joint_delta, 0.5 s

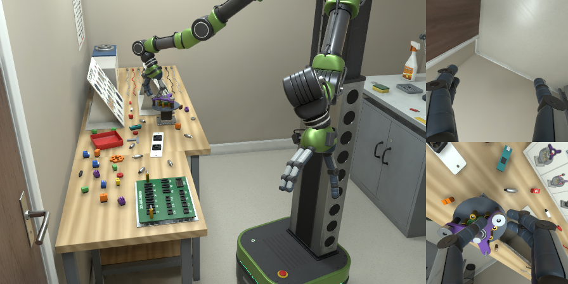R joints 44 45 32 6 -113 10, 492 -604 957, 4 -6 -100, 60 -80 7, 34, tips 0 -26 145, 12 25 147, -12 25 147. L joints 41 36 77 -30 -114 -46, 532 685 1139, 33 34 -88, -94 6 -33, 126, tips 0 75 145, 12 -74 147, -12 -74 147. Torso joints 797. Base. Camera 1102 1327 1654, -40 -81 -43, -90 44 1

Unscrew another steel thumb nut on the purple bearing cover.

R530449584701568869499t500500500i500500500m500500500 B500500500
